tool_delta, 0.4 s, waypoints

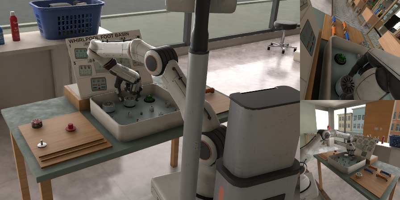R -89 700 1538, 3 100 1, 100 -3 5, 31, tips 22 30 177, 22 102 178, 9 64 89, -14 61 79, -31 59 72. Base. Camera 754, 1 42 91, 100 -2 0

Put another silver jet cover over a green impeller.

R500500501500499522485t502518497i502484497m500500500r500500500l501500500
